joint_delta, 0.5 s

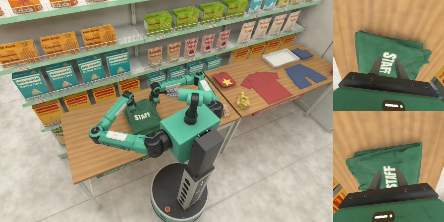R joints 80 28 -87 105 82 -86 -3, 536 -43 967, 1 9 -100, -99 16 0, 41. L joints 74 39 -78 104 -98 91 144, 567 146 967, -2 -9 -100, 99 -17 0, 40. Torso joints 673. Base. Camera -471 596 2359, 50 -39 -77, -57 -82 4

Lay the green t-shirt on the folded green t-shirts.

R440473463442433560478503 L441468466455431438491504 T498 B500500500
